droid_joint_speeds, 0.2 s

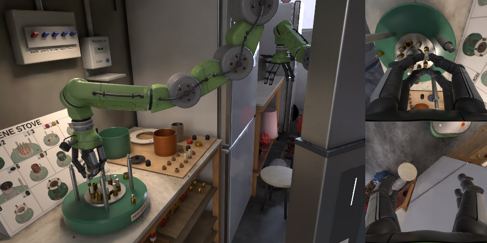R joints 14 -20 87 51 107 163 2, 466 -294 271, 0 0 -100, 0 100 0, 126, tips 18 -74 147, 18 74 147, -18 74 147, -18 -74 147. L joints 76 20 32 46 137 123 -78, 205 702 129, 0 -1 -100, 76 65 -1, 5, tips 18 11 146, 18 -10 146, -18 -4 147, -18 7 146. Torso joints 797. Base. Camera -591 726 542, 87 -37 -33, -41 -91 -4

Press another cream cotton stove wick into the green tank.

[-0.01, -0.01, 0.01, 0.00, -0.01, 0.00, 0.00, 0.00, 0.000, 0.000, 0.000, 0.000, 0.000, 0.000, 0.000, 0.000, 0.000, 0.000, 0.000, 0.000, -0.01, 0.03, -0.06, -0.02, 0.03, -0.09, 0.06, 1.00, 0.000, 0.000, 0.000, 0.000, 0.000, 0.000, 0.000, 0.000, 0.000, 0.000, 0.000, 0.000, 0.000, 0.000, 0.000, 0.00]
